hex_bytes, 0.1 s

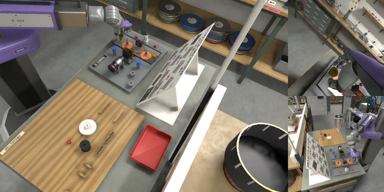R -78 776 914, -1 100 -1, 40 1 91, 41, tips 15 19 122, 24 75 123, 6 75 123, -9 31 77, -18 32 69. Base. Camera 842, 5 83 56, 100 -6 0

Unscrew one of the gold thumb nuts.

800800800803804A4A8F78008008008008008008008008008008008007FD809812800800800
